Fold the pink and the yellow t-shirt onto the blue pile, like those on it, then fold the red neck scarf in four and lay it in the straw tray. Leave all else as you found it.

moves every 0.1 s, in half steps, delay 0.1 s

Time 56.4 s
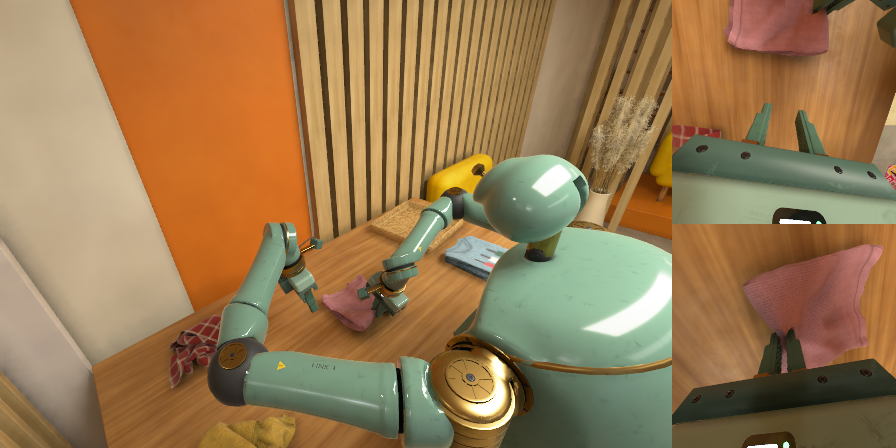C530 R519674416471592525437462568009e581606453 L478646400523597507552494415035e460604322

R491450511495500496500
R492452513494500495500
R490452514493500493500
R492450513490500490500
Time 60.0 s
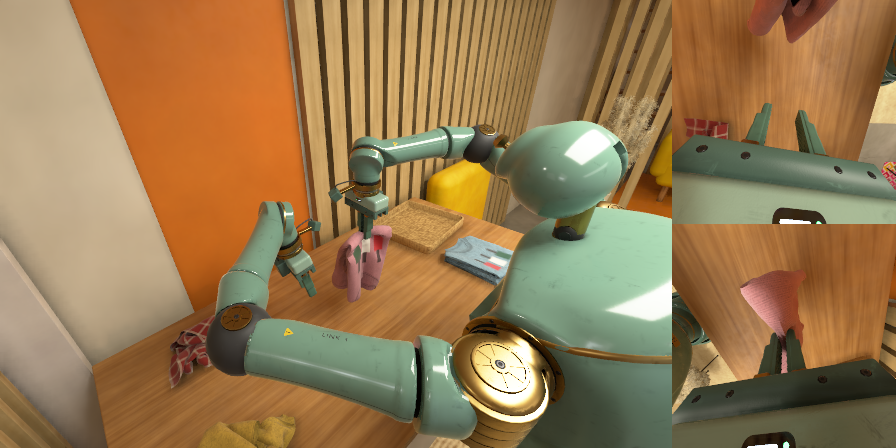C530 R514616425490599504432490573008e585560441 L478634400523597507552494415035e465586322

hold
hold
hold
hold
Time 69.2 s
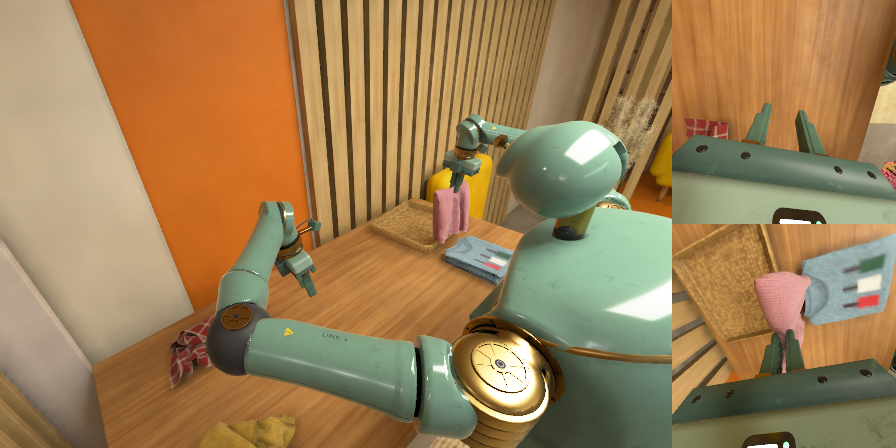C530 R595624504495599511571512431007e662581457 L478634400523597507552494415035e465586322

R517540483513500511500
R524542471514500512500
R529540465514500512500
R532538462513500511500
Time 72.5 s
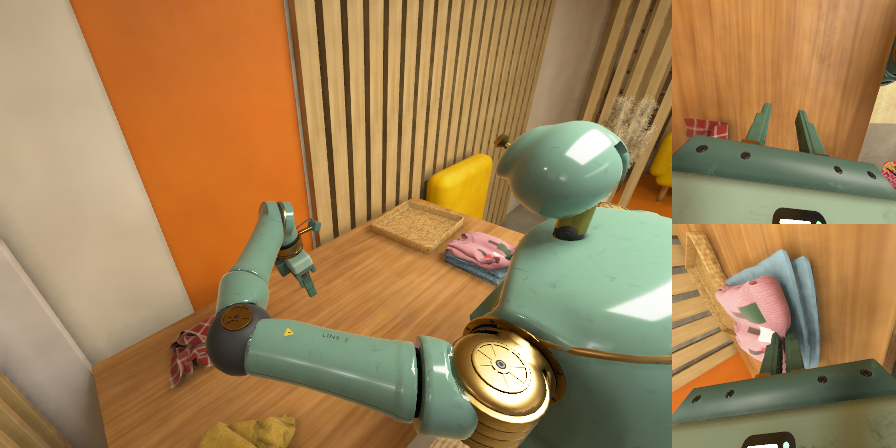C530 R631668464456572554553569450006e708607382 L478634400523597507552494415035e465586322

hold
hold
hold
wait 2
R497512502499500498507
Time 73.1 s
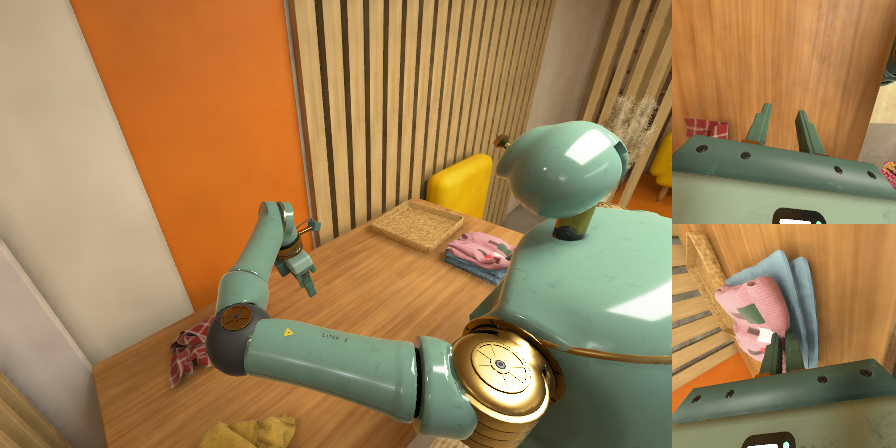C530 R631669464456572554553569451006e708608382 L478634400523597507552494415035e465586322

R495512506499500498519
R495512506
R498516501497500500504
R507504493e504474499
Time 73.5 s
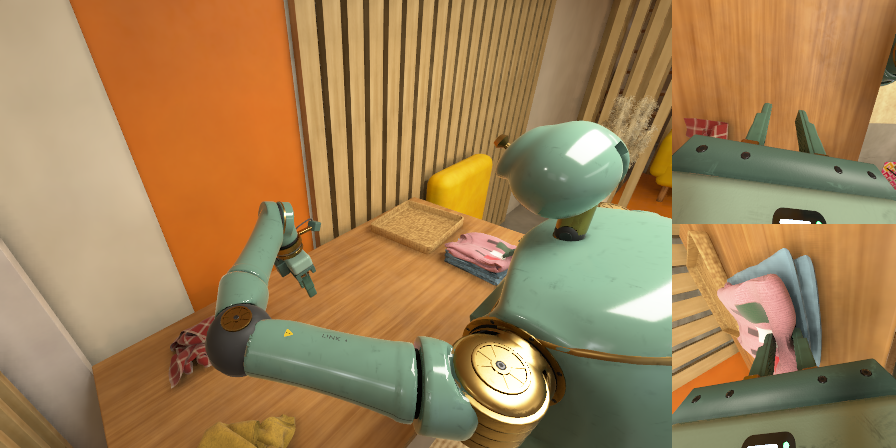C530 R631668464456572554553569451025e708608383 L478634400523597507552494415035e465586322

R516494484500500500503e507452490
R519478479e506440481
R521470478499498498500e504426485
R517472490494488495500e501394529
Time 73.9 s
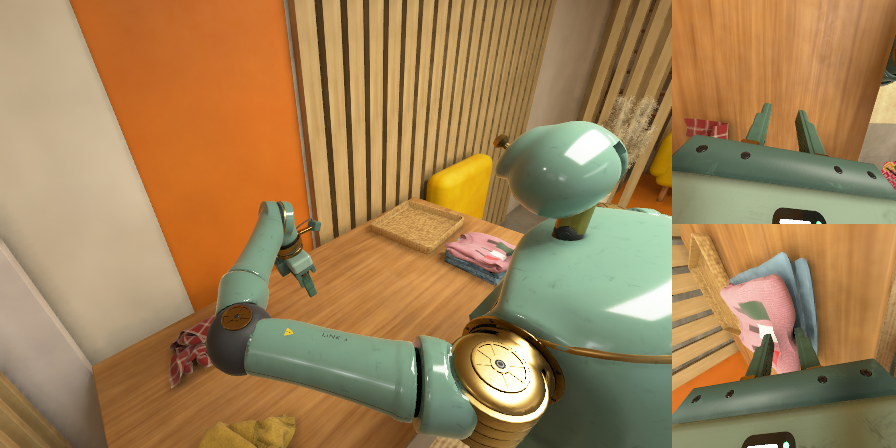C530 R633664461456572553553569451030e709599381 L478634400523597507552494415035e465586322

R512478504489478491503
R509484513487474489500e480382578
R513484518489474488500
R518480522490474490500
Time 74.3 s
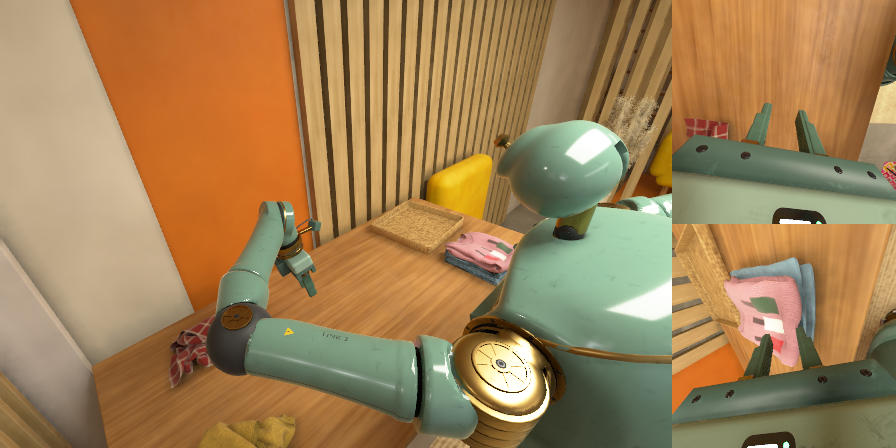C530 R637657461455580540566560455033e706571394 L478634400523597507552494415035e465586322

R520478525489472491500
R516484518490478493500
R506498508495490496505
hold
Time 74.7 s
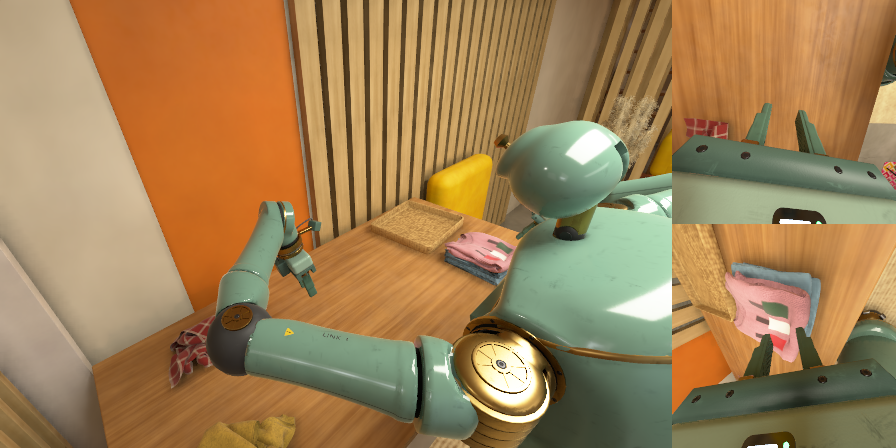C530 R641651465454585526576553462033e706572396 L478634400523597507552494415035e465586322

R500510500501500502497
hold
hold
hold
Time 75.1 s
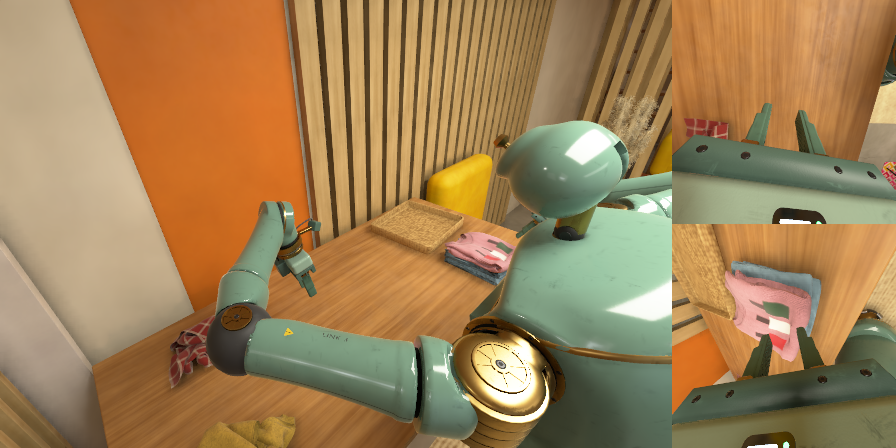C530 R641651465454585526577553463035e706572396 L478634400523597507552494415035e465586322

R478494503501488492500 L493510483500500503505
R457482508502476486500 L487512468499500506510
R448480510504472485500 L483512463
R449482511504472485505 L485508464498500504505
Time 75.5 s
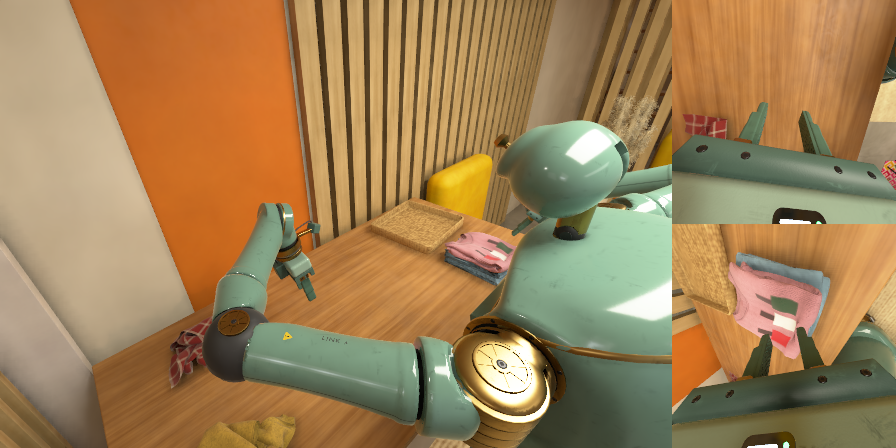C530 R636648466456587523582549471035e704570401 L476634397521597507552495415045e464586318

R452482512504472485500 L486506466498498504500
R454484511504472485500 L486508466498498504505
R453484509504470485500 L486510463498500504500
R454484511502472486500 L487510465498500504505
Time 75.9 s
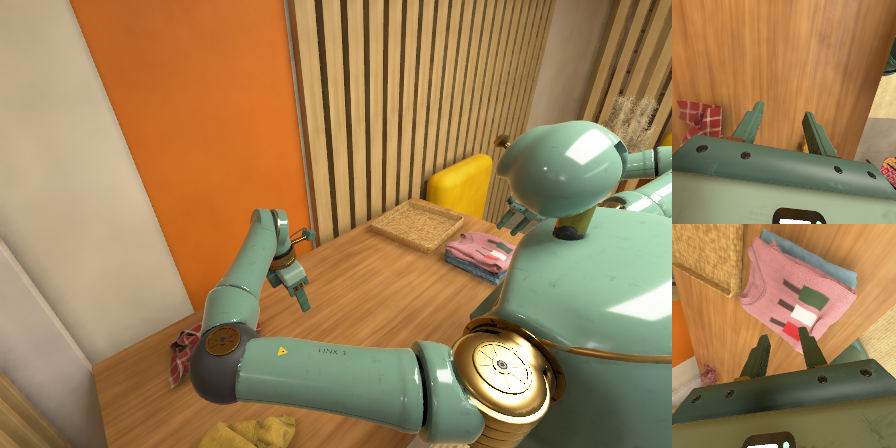C530 R625643468463592516592538491040e700569414 L473634389518598506553495415055e463585311

R453484509502472486500 L488508466497498507500
R455486505504470485500 L487510468496498505505
R453488504504470485503 L487510468498500504500
R453490504505472487500 L488510469498500504505
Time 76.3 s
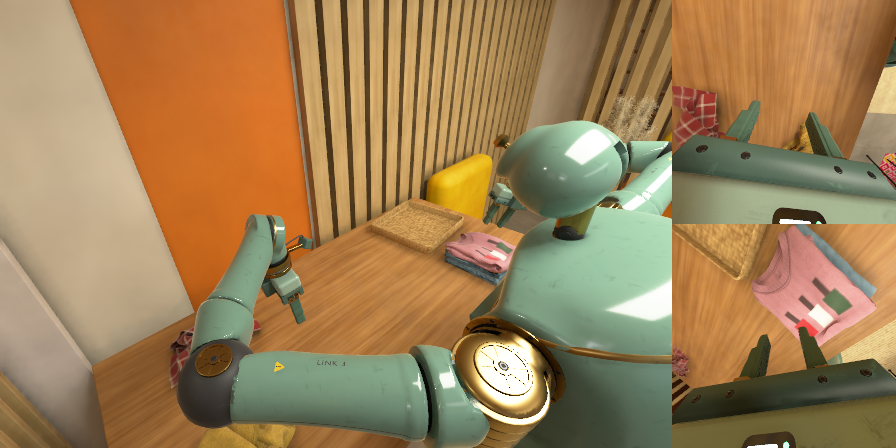C530 R614637469472596511595526517040e693574430 L469634380514599504554496416065e463585303

R454494501504472485500 L489508471498498504500
R457496498502470486497 L492508471498498504503
R459496497503468490500 L491510470498498504500
R459496497503468498500e444608552 L491510470498500504503
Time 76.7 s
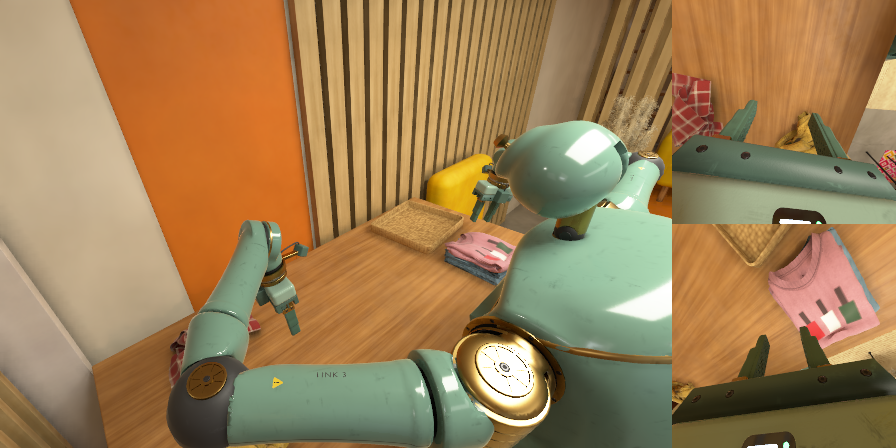C530 R604633469481598508591515539043e683593445 L467634374511599503555497416073e464584297

R456496497502466499500 L492510471500498503500
R455494495503464498500 L494510470500498503500
R455496495503464498500 L492510471
R458498496502464496500 L494510475500498503504
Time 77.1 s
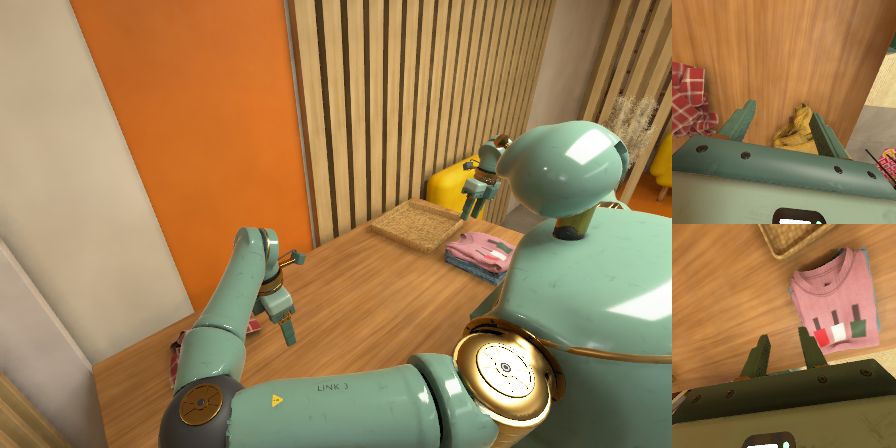C530 R595630468480598504577513562040e670604454 L465635367508600502556497417076e465585291

R460498496502464496500 L495510476498498504500
R459498495502464499500 L494512475497498502503
R458500493502464499500 L494514475
R459500490503466498500 L491514474500498503503
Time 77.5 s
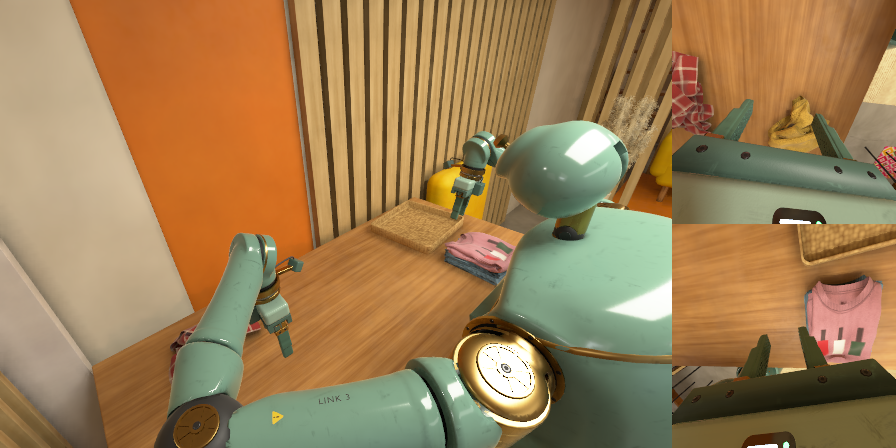C530 R587628467481598501560511579040e661604458 L464635363507600501557497418083e465585288

R461500486503464498500 L491512474
R462502485503464500500e463482514 L494512475498498504500
R463504482502464499500 L495512476
R464506481502466499500 L495512476500500503505
